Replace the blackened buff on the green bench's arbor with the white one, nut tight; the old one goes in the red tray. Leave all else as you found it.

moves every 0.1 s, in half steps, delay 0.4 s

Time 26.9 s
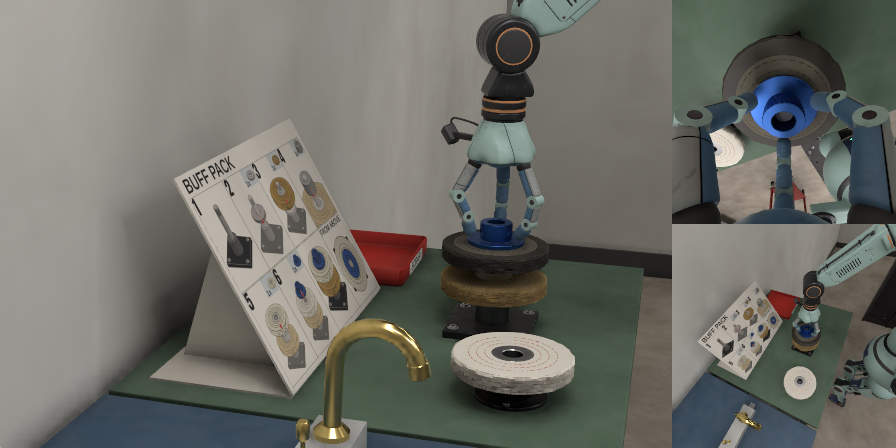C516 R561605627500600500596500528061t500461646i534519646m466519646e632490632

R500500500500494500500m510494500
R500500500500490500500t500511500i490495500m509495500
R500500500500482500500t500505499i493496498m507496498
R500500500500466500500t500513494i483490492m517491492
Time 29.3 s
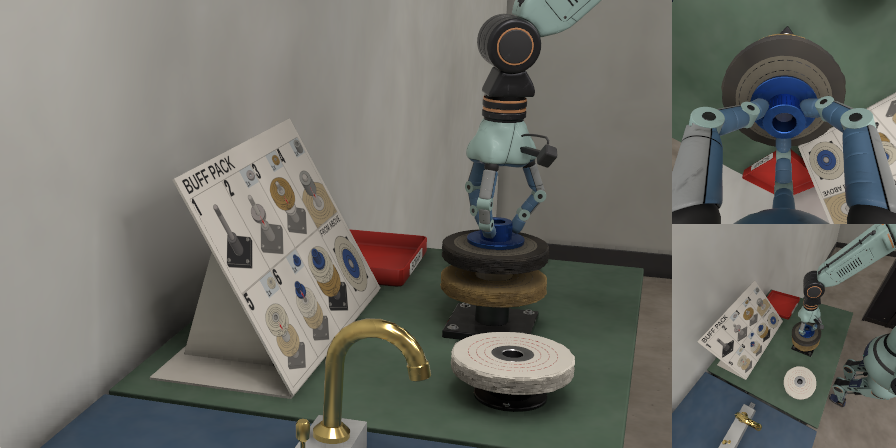C516 R561605627499600500401499484036t500474645i522514646m477513646e632490633

R501498498502394501500
R501498498502394501500
R501498498500394500500
R501498498501394498500
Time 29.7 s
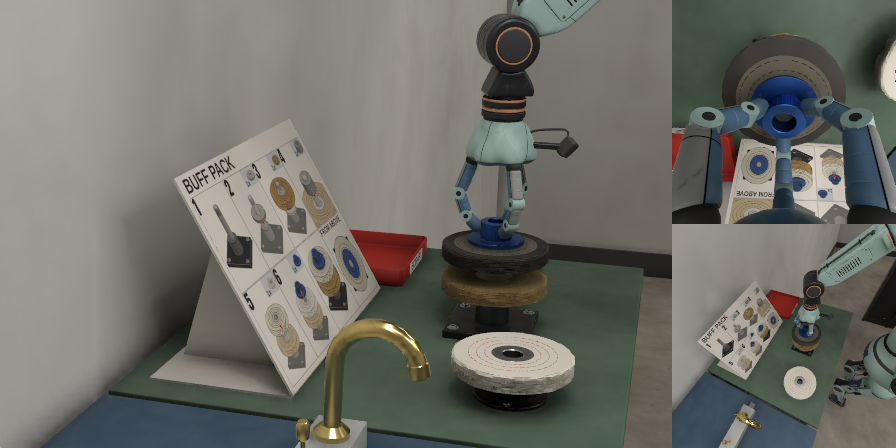C516 R561605627500600500442500419036t500474645i522514646m477512646e632490633

R501498498502394501500
R501498498502394501500
R501498498500396500500
R500498500500394500500
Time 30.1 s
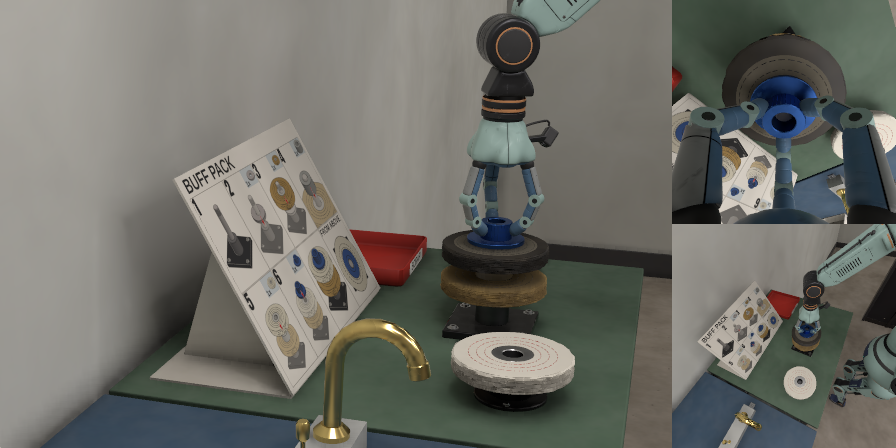C516 R561605627500600500518500402036t500474645i523513646m477512645e632490633

R500498500500402500500
R500498500502438501500
hold
hold
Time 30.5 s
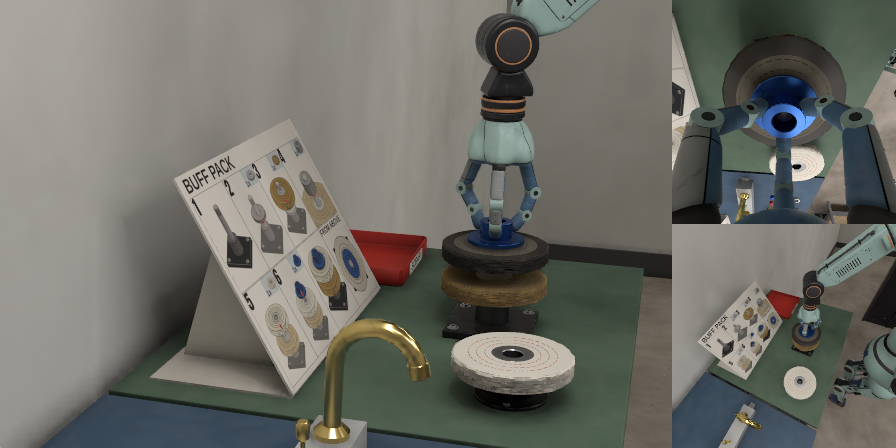C516 R561605627500600500583500444036t500474645i523513646m478512645e632490633

hold
hold
R500498500
R500496500
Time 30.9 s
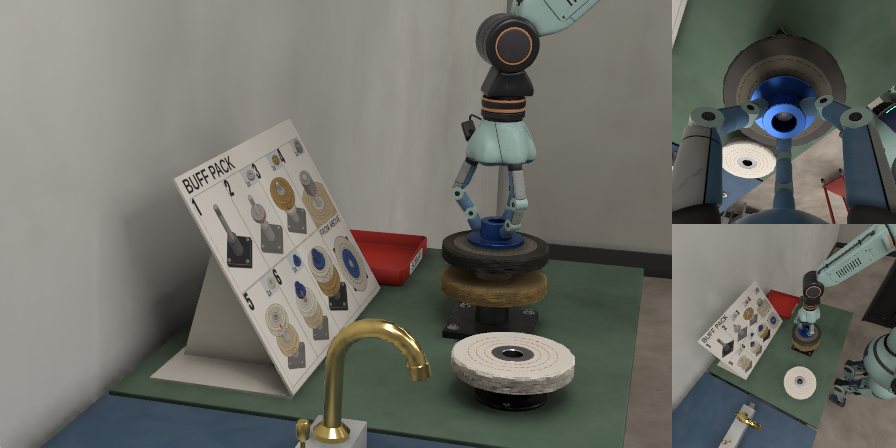C516 R561605627500600500599500488036t500474645i523513646m478513645e632490632

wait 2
Rt500511496i486490494m514493494
R500496500498504499500t500499500i499500500m501500500
R500496500498510499500t500498500i502501500m498501500
R500498500500518500500t500496500i503502500m496502500
R500500500500534500500t500490500i508505500m491505500
R502500499500552500500t500489500i509506500m490505500
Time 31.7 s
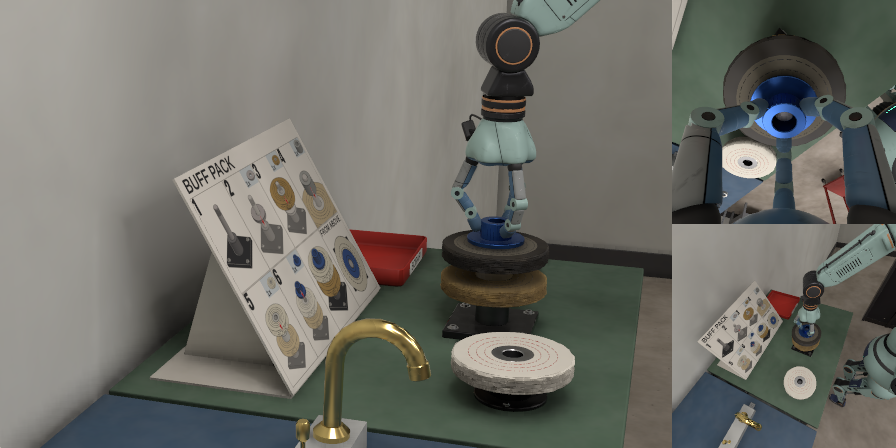C516 R561604627500600500599500487037t500473646i524513646m478513646e632490632

R502500501500576500500t500493500i507504500
R500500500500594500500i503502500m496502500
R500500500499602502500
R500500500499604502500t500500501
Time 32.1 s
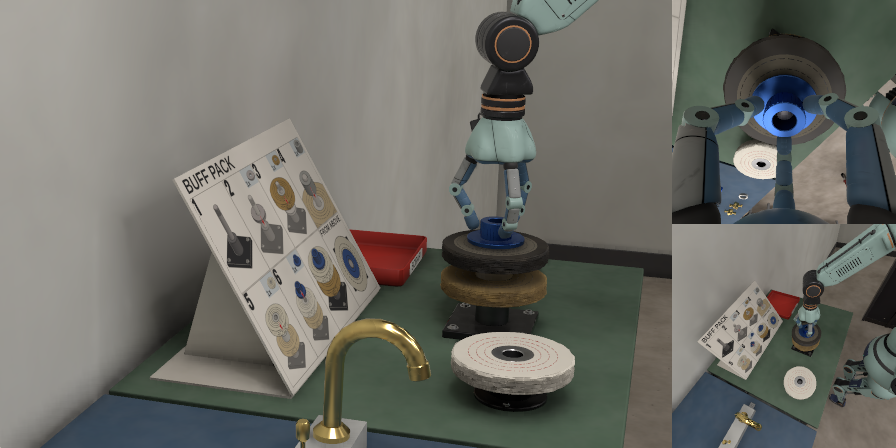C516 R561604627500600500595500467051t500466646i529516646m472517646e632490633

R500500500498604499500m500500501
R500500500498604499500
R500500500500604500500
R500500500500606500500
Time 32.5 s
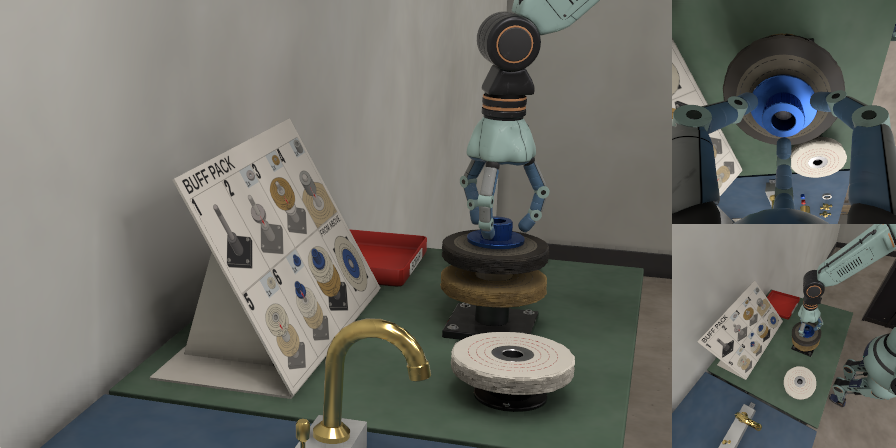C516 R561604627500600500551500414061t500461646i534519646m466519646e633490632

R500500500498606499500
R500500500498604501500
R500500500499604502500
R500500500500604500500
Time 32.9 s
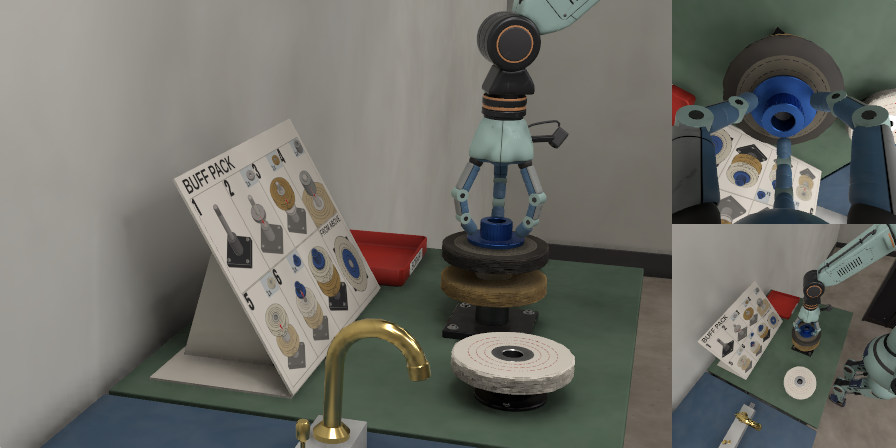C516 R561604627500600500474500403062t500461647i534519646m466519647e633490632

R500500500498606499500
R500500500498606499500
R500500500500606500500
R500500500500604500500
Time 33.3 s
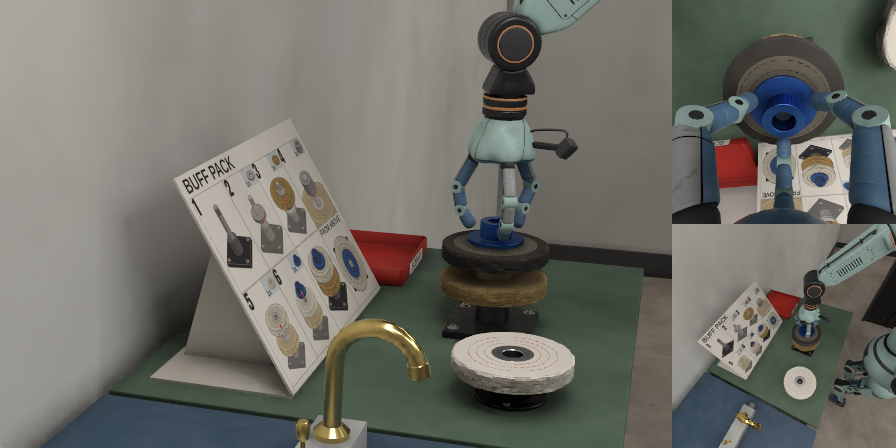C516 R561604627500600500413500451062t500461647i534519646m466519647e633490632

R500500500499604502500
R500500500499604502500
R500500500498604501500
R500500500498604499500
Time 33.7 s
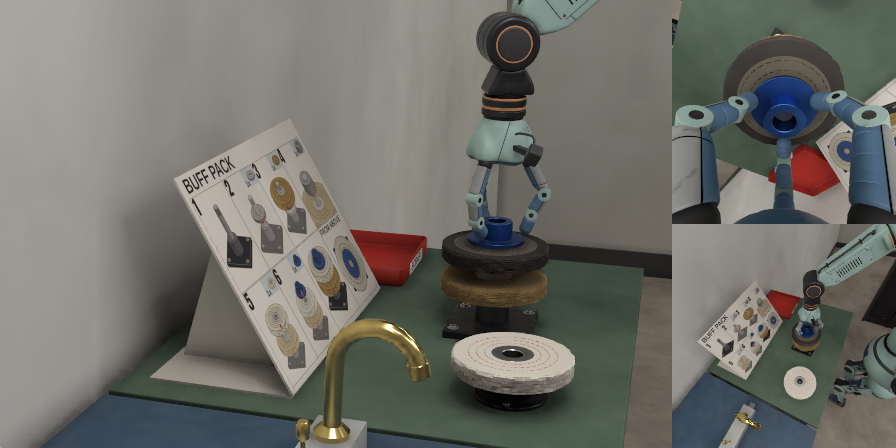C516 R561604627500600500404500528062t500461647i534519646m466519647e632490632

R500500500500606500500
R500500500500604500500
R500500500499604502500
R500500500499606502500
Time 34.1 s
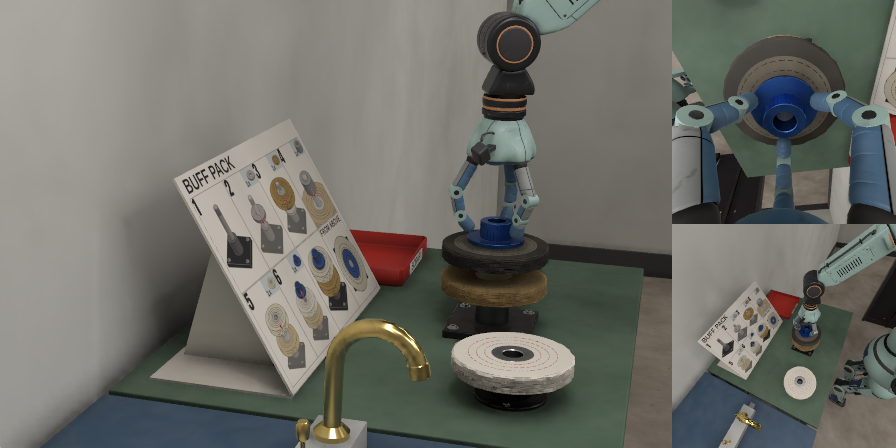C516 R561604627500600500444500583062t500461647i534519646m466519647e633490632

R500500500498604499500
R500500500498604499500
R500500500500604500500
R500500500500598500500
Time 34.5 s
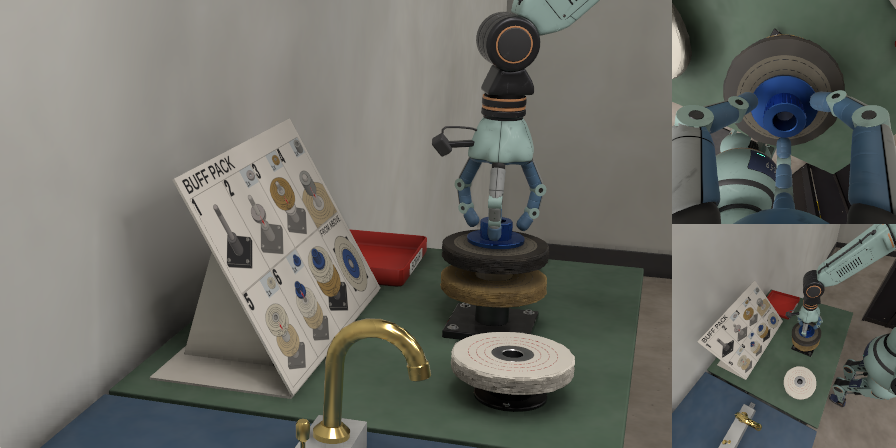C516 R561604627500600500530500595062t500461647i534519646m466519647e632490632

R500500500500560500500
hold
hold
hold
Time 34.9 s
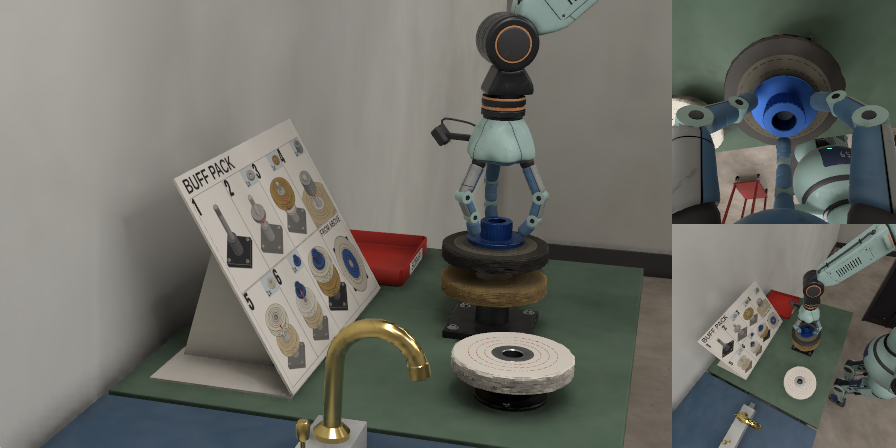C516 R561604627500600500589500546062t500461647i534519646m466519647e632490633

hold
hold
hold
R500502500
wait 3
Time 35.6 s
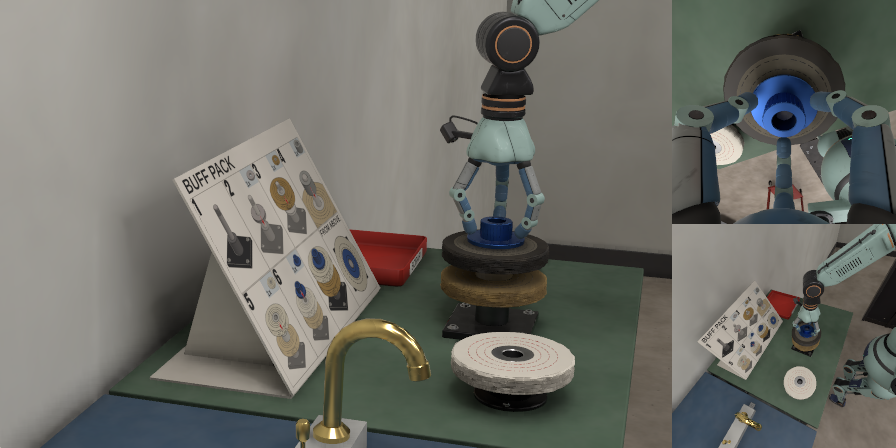C516 R561604627500600500595500530062t500461647i534519646m466519647e632490632

Rt500512500i490494500m511494500
R500500500500496500500
R500500500500490500500t500513500i490494500m511494500
R500500500500482500500t500506500i496498500
R501500498500466500500t500502499i499500500m502499499
R501500498500448500500t500509496i490493496m511494495
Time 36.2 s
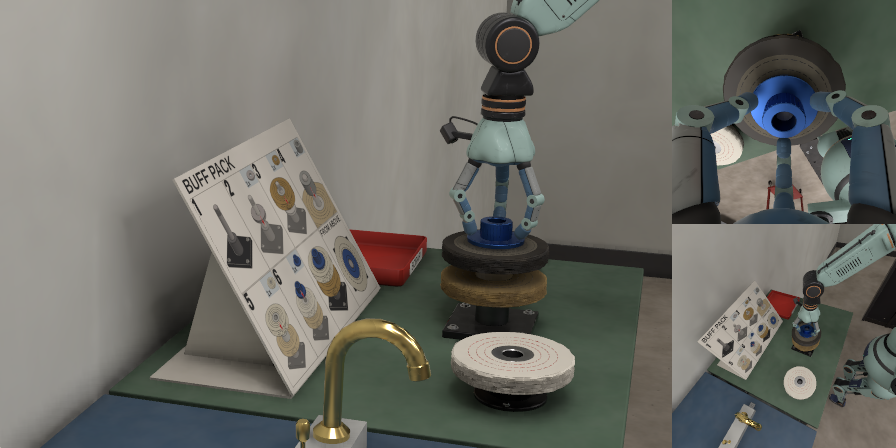C516 R561604627500600500595500530058t500463647i532518647m468519647e632490633

R500500500500424500500t500517493i481488491m520489490
R500500500500406500500t500519492i478485488m522488488
R500498500502396501500
R500498500502394501500t500517492i480486489m521489489
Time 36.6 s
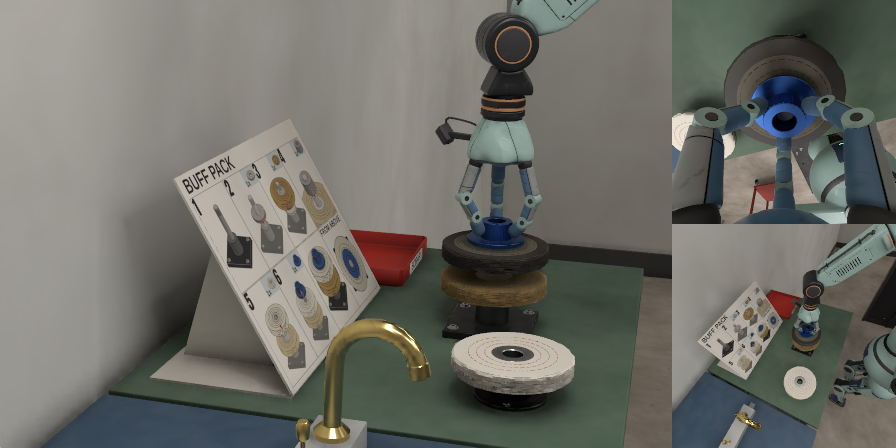C516 R561604627500600500590500544040t500473648i525515647m476514647e632490632

R500498500500396500500t500517493m521489490
R500498500500396500500t500516493
R500498500500396500500
R498498499500394500500
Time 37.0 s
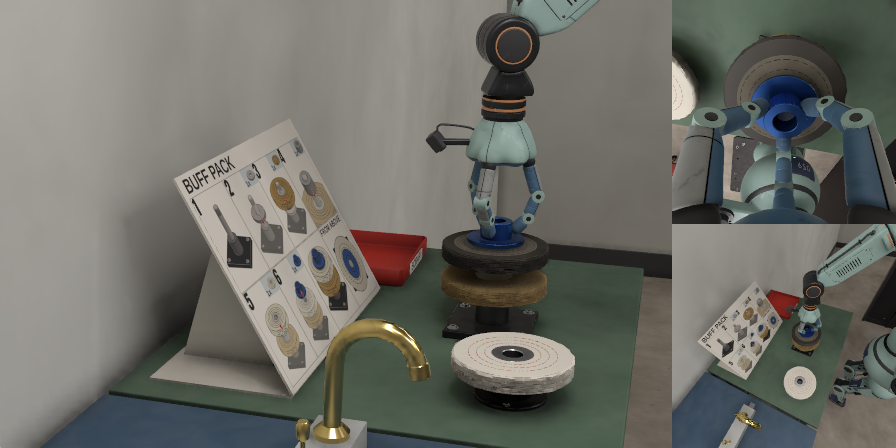C516 R561604627500600500543500590036t500474646i523515646m478513646e632490632

R498498499502394501500i480485489m522489489
R498498499502396501500
R499498498500394500500
R499498498501396498500
